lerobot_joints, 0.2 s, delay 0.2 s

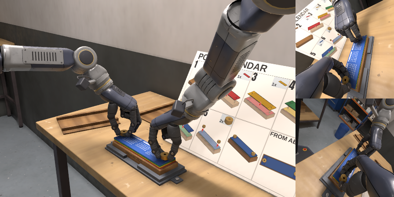R joints 34 67 -132 72 -47 33 83, 380 -90 56, 0 0 -100, -22 98 0, 15, tips 14 32 124, 24 61 125, 6 63 124, -10 41 58, -22 41 52. L joints -26 -10 14 91 27 -53 -44, 379 86 56, 0 1 -100, -70 72 1, 15, tips 15 -31 124, 24 -60 125, 6 -62 125, -10 -40 59, -21 -40 54. Torso joints 839. Base. Camera -85 -575 441, 61 72 -33, 76 -65 -1
{"right_j1.pos": 34.3, "right_j2.pos": 66.8, "right_j3.pos": -132.2, "right_j4.pos": 72.0, "right_j5.pos": -47.1, "right_j6.pos": 32.9, "right_j7.pos": 83.4, "right_grip.pos": 16, "right_thumb_x.pos": 14.3, "right_thumb_y.pos": 31.7, "right_thumb_z.pos": 123.9, "right_index_x.pos": 23.9, "right_index_y.pos": 61.0, "right_index_z.pos": 124.7, "right_middle_x.pos": 6.3, "right_middle_y.pos": 62.9, "right_middle_z.pos": 124.5, "right_ring_x.pos": -9.9, "right_ring_y.pos": 41.0, "right_ring_z.pos": 57.6, "right_little_x.pos": -21.8, "right_little_y.pos": 41.1, "right_little_z.pos": 51.9, "left_j1.pos": -25.7, "left_j2.pos": -9.7, "left_j3.pos": 14.3, "left_j4.pos": 91.4, "left_j5.pos": 27.1, "left_j6.pos": -52.9, "left_j7.pos": -44.5, "left_grip.pos": 16, "left_thumb_x.pos": 15.5, "left_thumb_y.pos": -30.8, "left_thumb_z.pos": 123.8, "left_index_x.pos": 23.9, "left_index_y.pos": -59.7, "left_index_z.pos": 124.6, "left_middle_x.pos": 5.7, "left_middle_y.pos": -61.9, "left_middle_z.pos": 124.7, "left_ring_x.pos": -9.6, "left_ring_y.pos": -40.1, "left_ring_z.pos": 59.1, "left_little_x.pos": -21.3, "left_little_y.pos": -40.1, "left_little_z.pos": 53.6, "t1.pos": 838.7, "forward.pos": 0.0, "left.pos": 0.0, "turn_left.pos": 0.0}

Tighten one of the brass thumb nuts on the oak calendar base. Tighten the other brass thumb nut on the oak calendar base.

{"right_j1.pos": 34.0, "right_j2.pos": 71.5, "right_j3.pos": -146.2, "right_j4.pos": 86.2, "right_j5.pos": -33.3, "right_j6.pos": -6.9, "right_j7.pos": 106.0, "right_grip.pos": 0, "right_thumb_x.pos": 17.3, "right_thumb_y.pos": 49.6, "right_thumb_z.pos": 117.8, "right_index_x.pos": 21.9, "right_index_y.pos": 53.1, "right_index_z.pos": 122.6, "right_middle_x.pos": 6.0, "right_middle_y.pos": 55.0, "right_middle_z.pos": 121.4, "right_ring_x.pos": -9.9, "right_ring_y.pos": 41.9, "right_ring_z.pos": 56.0, "right_little_x.pos": -21.7, "right_little_y.pos": 42.1, "right_little_z.pos": 50.9, "left_j1.pos": -22.8, "left_j2.pos": 4.3, "left_j3.pos": 22.5, "left_j4.pos": 79.6, "left_j5.pos": 35.5, "left_j6.pos": -81.6, "left_j7.pos": -88.9, "left_grip.pos": 0, "left_thumb_x.pos": 16.5, "left_thumb_y.pos": -49.0, "left_thumb_z.pos": 117.7, "left_index_x.pos": 22.6, "left_index_y.pos": -52.6, "left_index_z.pos": 122.4, "left_middle_x.pos": 5.6, "left_middle_y.pos": -52.8, "left_middle_z.pos": 121.1, "left_ring_x.pos": -10.5, "left_ring_y.pos": -41.8, "left_ring_z.pos": 56.3, "left_little_x.pos": -21.2, "left_little_y.pos": -41.0, "left_little_z.pos": 52.1, "t1.pos": 838.3, "forward.pos": 0.0, "left.pos": -0.1, "turn_left.pos": 0.0}
